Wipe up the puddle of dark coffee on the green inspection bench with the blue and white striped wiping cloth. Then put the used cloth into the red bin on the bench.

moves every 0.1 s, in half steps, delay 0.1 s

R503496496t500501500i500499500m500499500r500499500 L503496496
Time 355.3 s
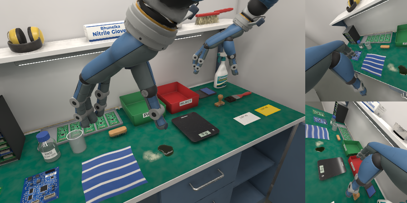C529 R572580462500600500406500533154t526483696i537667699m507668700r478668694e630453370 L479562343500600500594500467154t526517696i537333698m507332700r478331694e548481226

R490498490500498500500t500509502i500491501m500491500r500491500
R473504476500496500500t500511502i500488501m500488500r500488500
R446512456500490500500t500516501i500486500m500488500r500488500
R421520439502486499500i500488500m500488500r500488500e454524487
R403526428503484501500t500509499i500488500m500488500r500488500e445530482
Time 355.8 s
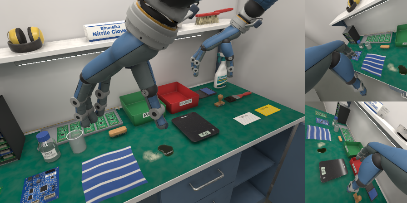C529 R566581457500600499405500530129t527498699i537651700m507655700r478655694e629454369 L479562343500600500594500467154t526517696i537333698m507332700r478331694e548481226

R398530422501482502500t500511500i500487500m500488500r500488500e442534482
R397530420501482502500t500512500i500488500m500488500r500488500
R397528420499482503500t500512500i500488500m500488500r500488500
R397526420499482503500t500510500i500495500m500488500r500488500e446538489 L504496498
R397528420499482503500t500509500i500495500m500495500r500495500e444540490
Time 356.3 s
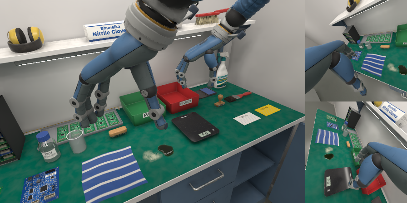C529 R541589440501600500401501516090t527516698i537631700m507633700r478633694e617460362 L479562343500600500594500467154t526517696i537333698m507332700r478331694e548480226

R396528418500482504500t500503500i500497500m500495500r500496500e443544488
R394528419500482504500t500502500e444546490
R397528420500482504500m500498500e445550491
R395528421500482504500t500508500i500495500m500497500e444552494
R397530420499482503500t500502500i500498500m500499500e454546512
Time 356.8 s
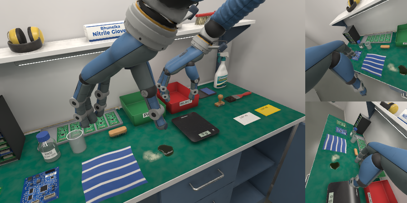C529 R521595425501600500400501504082t527521698i537628700m507628700r478629694e608467358 L478563342500600500594500467154t526517696i537333698m507332700r478331694e548480226

R395528421500482504500i500501500e459544520 L504496498
R395526421500482504500t500497500m500501500
R395526421500482504500
R397526420500482504500e449562515
R397528420500482504500e452564520
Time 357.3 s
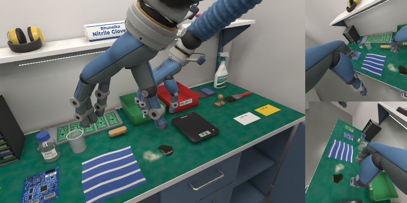C529 R495603407503600500401503489080t526522698i537628700m507628700r478629694e597478357 L479562343500600500594500467154t526517696i537333698m507332700r478331694e548480226

R396530423501482506500e448572517
R396532423499482507500e441586509
R397538424499482507500
R400544422498482505500e442602518
R402554426501484506500e445608528
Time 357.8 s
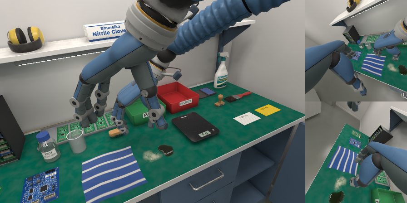C529 R475610392503600500403502476080t527522698i537628700m507628700r478629694e588490357 L479562342500600500594500467154t526517696i537333698m507332700r478331694e548480226

R407560430499486507500e445618525
R412570436
R416578439499496507500
R429580445
R445574457
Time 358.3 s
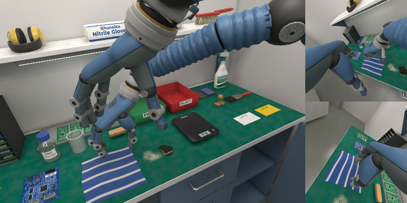C529 R455625378503600500405503468080t527522698i537628700m507628700r478629694e577513358 L479562342500600500594500467154t526517696i537333698m507332700r478331694e548480226

R463558470
R479542482
R490524490
hold
hold
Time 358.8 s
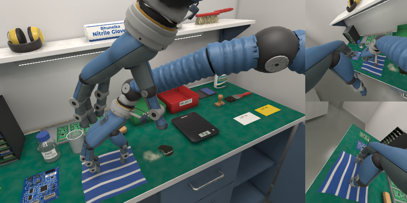C529 R447637372501600500405501468080t527522698i537628700m507628700r478629694e573530358 L479562342500600500594500467154t526517696i537333698m507332700r478331694e548480226

hold
hold
hold
R505506502
R505520502
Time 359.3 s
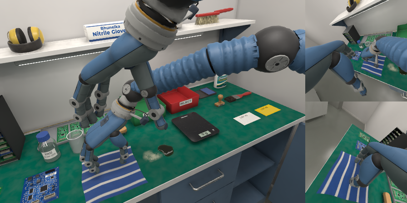C529 R446637373500600500405500468080t527522698i537628700m507628700r478629694e573530358 L479562342500600500594500467154t526517696i537333698m507332700r478331694e548480226

R507530501
R506532499
R504522500
R506514499
R506508499
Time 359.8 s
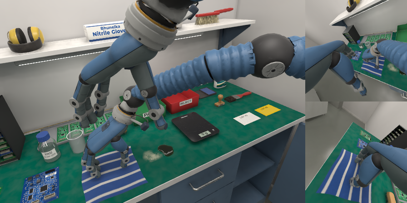C529 R447643373500600500405500468080t527522698i537628700m507628700r478629694e573534359 L478563342500600500594500467154t526517696i537333698m507332700r478331694e548480226

R506504499
R506502499
R507502501t500501500i500499500m500499500r500499500
R506502499t500505500i500495500m500495500r500495500
hold
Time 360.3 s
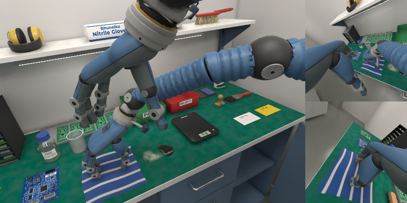C529 R446645373500600500405500468077t527523698i537627700m507627700r478628694e573535360 L479562342500600500594500467154t526517696i537333698m507332700r478331694e548480226

Rt500505500i500495500m500495500r500495500
R507500501t500504500i500495500m500495500r500495500
R507502501t500504500i500495500m500495500r500495500
Rt500504500i500495500m500495500r500495500
Rt500504500i500495500m500495500r500495500
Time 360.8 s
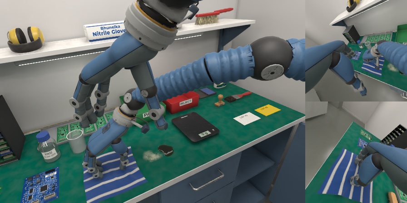C529 R446645373500600500405500468065t527528698i537620700m507618700r478619694e572536360 L479562342500600500594500467154t526517696i537333698m507332700r478331694e548480226

R507504501t500505500i500495500m500495500r500495500
Rt500505500i500495500m500495500r500495500
Rt500506500i500495500m500495500r500495500
R509504500t500506500i500494500m500495500r500495500
Rt500506500i500494500m500495500r500495500
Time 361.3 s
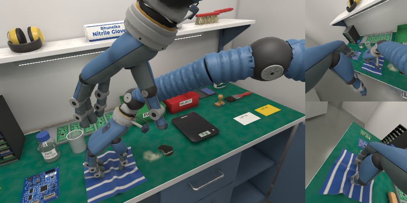C529 R446645373500600500405500468054t527532699i537614700m507610700r478611694e572536360 L479562342500600500594500467154t526517696i537333698m507332700r478331694e548480226

Rt500507499i500494500m500495500r500495500
Rt500507499i500494500m500495500r500495500
Rt500507500i500494500m500495500r500495500
Rt500505500i500493500m500495500r500495500
Rt500505500i500493499m500495500r500495500
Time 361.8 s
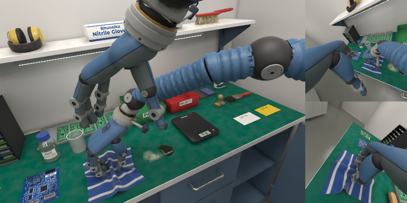C529 R446645373500600500405500468040t527540698i537607700m507603700r478604694e572536360 L478563342500600500594500467154t526517696i537333698m507332700r478331694e548480226

R509504500t500506500i500492500m500495500r500495500
Rt500506500i500493500m500495500r500495500
Rt500507500i500494500m500495500r500495500
Rt500506500i500492499m500495500r500495500
Rt500506500i500492499m500495500r500495500
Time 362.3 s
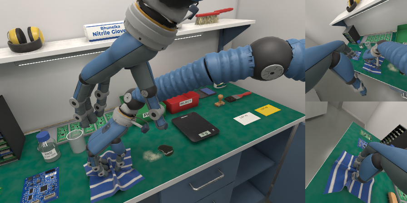C529 R446645373500600500405500468022t527547699i537596700m507595700r478595694e572536360 L478562342500600500594500467154t526517696i537333698m507332700r478331694e548480226

Rt500507500i500493500m500495500r500495500
Rt499507499i500495500m500495500r500495500
Rt499508499i500494500m500495500r500495500
Rt500508499i500493499m500495499r500495500
Rt500506500i500494500m500495500r500495500
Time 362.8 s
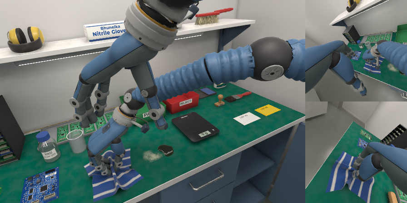C529 R446645373500600500405500468004t526557698i537587700m507587700r478587694e572536360 L478562342500600500594500467154t526517696i537333698m507332700r478331694e548480226

Rt500505500i500494500m500495500r500495500
Rt500506500i500495500m500495500r500495500
Rt500507500
Rt501509497i500492497m500498499
Rt502523492i499485494m500494497
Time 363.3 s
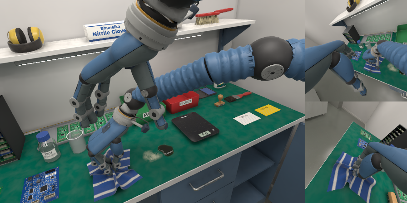C529 R446645373500600500405500468000t526560699i537583701m507581700r478581694e572536360 L479562342500600500594500467154t526517696i537333698m507332700r478331694e548480226

Rt504535486i499478491m501490495
Rt504540485i499478491
Rt504539484
hold
Rt503537485i494479491
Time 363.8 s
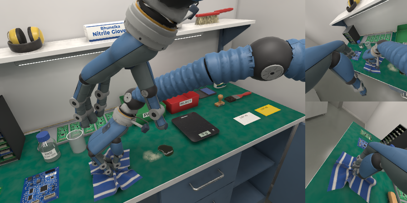C529 R447645373500600500405500468000t528562698i542582701m508578698r478581694e572536360 L479562342500600500594500467154t526517696i537333698m507332700r478331694e548480226

hold
R508504498
Ri497477490
R507504501
hold
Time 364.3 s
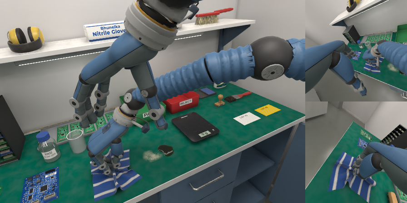C529 R446645373500600500405500468000t527563698i541582701m508578698r478581694e572536360 L479562342500600500594500467154t526517696i537333698m507332700r478331694e548480226

hold
hold
R511482499
R515464499
R519432501
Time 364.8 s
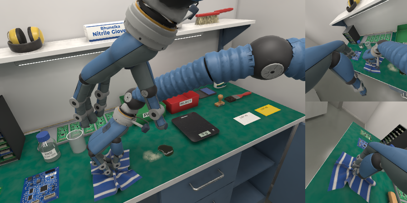C529 R447644373500600500405500468000t528563698i542583701m508578698r478581694e573533360 L478563342500600500594500467154t526517696i537333698m507332700r478331694e548480226

R525404504
R539384508500498500500
R554378516e522414495
R576386522499496498500
R595404528498494496500
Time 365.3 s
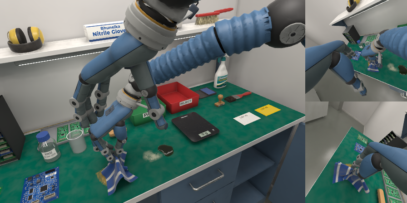C529 R454624374498600501405499468000t528563698i542583701m508578698r478581694e577514357 L479562342500600500594500467154t526517696i537333698m507332700r478331694e548480226

R614436533
R625466536497494495500e544422530
R629504536497494495500e537444543
R623536533497492495500e528470555
R605572529497492495500e511502565
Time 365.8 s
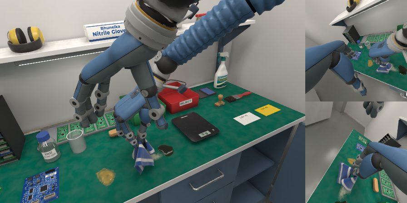C529 R480616381498600501407498464000t528563698i542583701m508578698r478581694e592486364 L479562342500600500594500467154t526517696i537333698m507332700r478331694e548480226

R584596524
R560604517497494495500
R542598511
R525578504
R517558502e476552518
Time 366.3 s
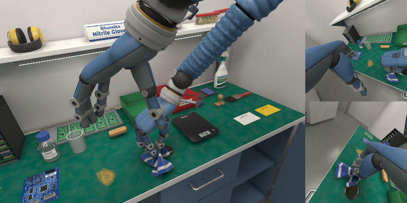C529 R493635385499600500408499460000t528563698i542583701m508578698r478581694e593489377 L478563343500600500594500467154t526517696i537333698m507332700r478331694e548480226

R511532499e479538503
Re483526494
hold
hold
hold
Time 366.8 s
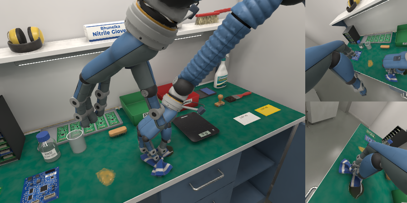C529 R494641385500600499408500460000t528563698i542583701m508578698r478581694e591494380 L479562343500600500594500467154t526517696i537333698m507332700r478331694e548480226

hold
hold
hold
R503494496
hold
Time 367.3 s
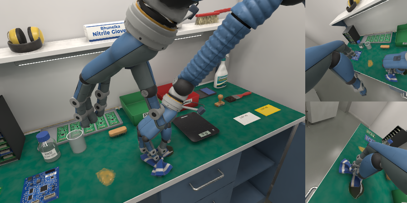C529 R494641385500600499408500460000t528563698i542583701m508578698r478581694e591494380 L479562343500600500594500467154t526517696i537333698m507332700r478331694e548480226

hold
R504496498
hold
R504496498
hold
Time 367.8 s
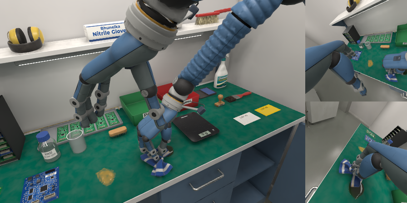C529 R494641385500600499408500460000t528563698i542583701m508578698r478581694e592493380 L479562343500600500594500467154t526517696i537333698m507332700r478331694e548480226

hold
hold
hold
hold
hold
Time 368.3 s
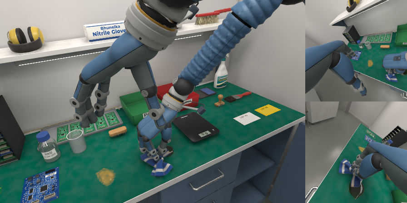C529 R494641385500600499408500460000t528563698i542583701m508578698r478581694e592493380 L479562342500600500594500467154t526517696i537333698m507332700r478331694e548480226

hold
R502506499
R499522498
R517528498
R549524494
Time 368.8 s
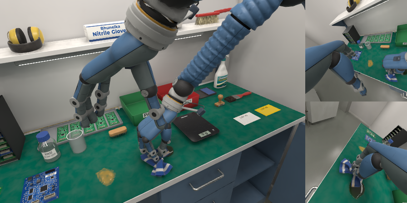C529 R494644385500600499408500460000t528563698i542583701m508578698r478581694e591495381 L479562342500600500594500467154t526517696i537333698m507332700r478331694e548480226

R584512504
R613510522
R618506549
R612504571499500498500
R580504584
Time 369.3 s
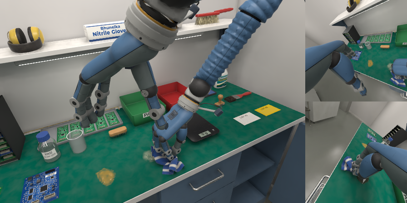C529 R514645391498600500408499461000t528563698i542583701m508578698r478581694e606489402 L479562342500600500594500467154t526517696i537333698m507332700r478331694e548480226

R538506586
R486506569 L500498496
R435506540
R403506506
R384504475
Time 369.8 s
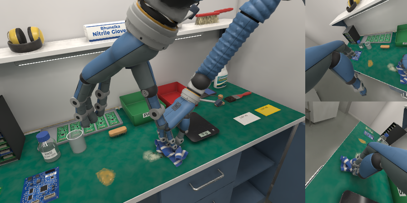C529 R510645403500600497408499460000t528563698i542582701m508578698r478581694e601493400 L479562342500600500594500467154t526517696i537333698m507332700r478331694e548480226

R387504448i493478491
R400502427
R443502426 L503496496
R500502438i499476490
R559500470 L504496498
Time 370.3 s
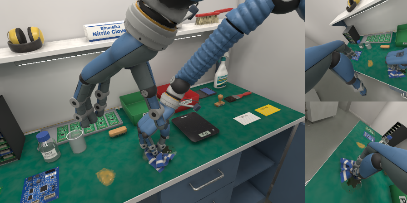C529 R494645392502600500408502461000t526563698i536584701m508578698r478581694e591498385 L478563342500600500594500467154t526517696i537333698m507332700r478331694e548480227

R598500501 L505496497
R617500538 L506494499
R615502564
R590502581 L503496501
R551504588
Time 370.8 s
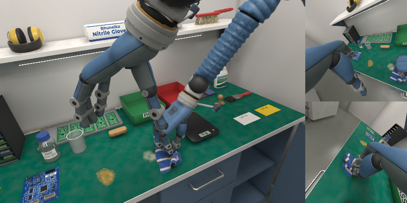C529 R514645399498600501408499461000t527563698i540584701m508579698r478581694e608491407 L479562342500600500594500467154t526517696i537333698m507332700r478331694e548480226

R499506576
R447506550
R408506516
R385504486
R385504456
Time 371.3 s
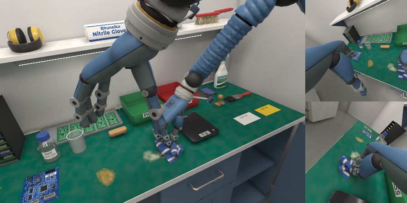C529 R506645409500600497408499460000t527563698i540583701m508578698r478581694e603495405 L479562342500600500594500467154t526517696i537333698m507332700r478331694e548480226

R394504433
R434502425 L503496496
R487502430
R541502455
R586502487
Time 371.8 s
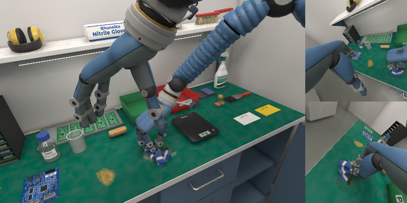C529 R491645398501600500408501460000t527563698i540583701m508578698r478581694e591501390 L478563343500600500594500467154t526517696i537333698m507332700r478331694e548480227

R612502525
R619502558
R601502579
R568502590 L502498499
R517504580
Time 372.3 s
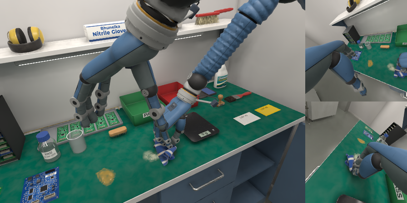C529 R513645408498600500408498461000t527563698i540583701m508578698r478581694e609493411 L479562343500600500594500467154t526517696i537333698m507332700r478331694e548480226

R461504558
R415504524
R388502491
R383502462
R390502437
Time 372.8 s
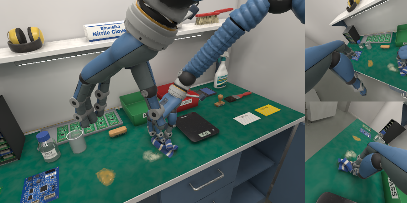C529 R500645414501600498408500460000t527563698i540583701m508578698r478581694e600500405 L479562342500600500594500467154t526517696i537333698m507332700r478331694e548480226

R424502428 L504496498
R471502427
R528502448
R577502478
R606502515
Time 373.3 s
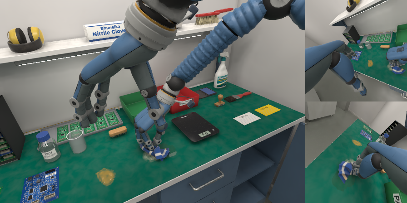C529 R491645402501600500408501461000t527563698i540583701m508578698r478581694e592503394 L478562342500600500594500467154t526517696i537333698m507332700r478331694e548480227

R618502549
R599486560
R566464553 L502498499
R531430540
R516404537
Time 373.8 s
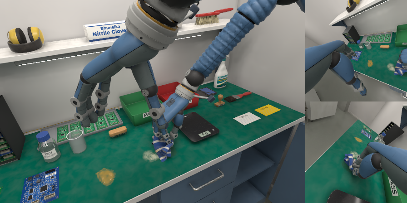C529 R510640412498600499408498461000t527563698i540583701m508578698r478581694e610493411 L479562343500600500594500467154t526517696i537333698m507332700r478331694e548480226

R519394542502504499500
R528398555501514506500
R535410563501522511500
R536420565501526513500 L505496502
R530434554500522512500
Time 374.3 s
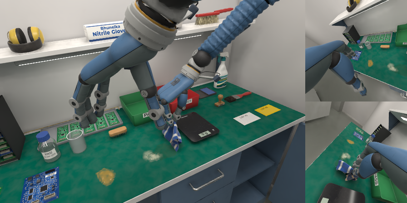C529 R515620423493600500405493471000t527563698i540584701m508578698r478581694e624480413 L479562342500600500594500467154t526517696i537333698m507332700r478331694e548480226

R522446540500518509500 L501498497
R514464526501512506500
R508478511
hold
hold
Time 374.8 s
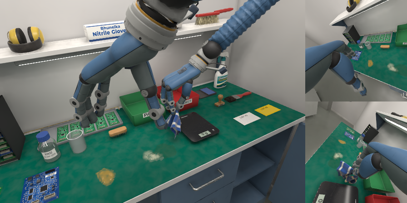C529 R517613430487599502403488479000t527563698i540584701m508578698r478581694e634477418 L479562342500600500594500467154t526517696i537333698m507332700r478331694e548480226

hold
hold
hold
hold
hold
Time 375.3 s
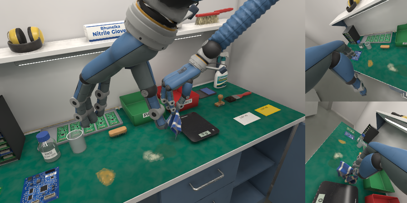C529 R517613430488599502403488479000t527563698i540584701m508578698r478581694e634477418 L479562343500600500594500467154t526517696i537333698m507332700r478331694e548480226

hold
hold
hold
hold
hold
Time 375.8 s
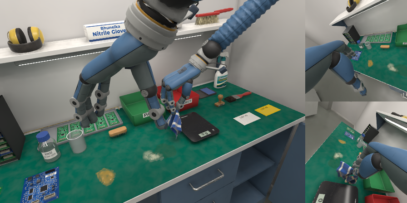C529 R517613430488599502403488479000t527563698i540584701m508578698r478581694e634476418 L479562343500600500594500467154t526517696i537333698m507332700r478331694e548480226

hold
hold
hold
hold
hold
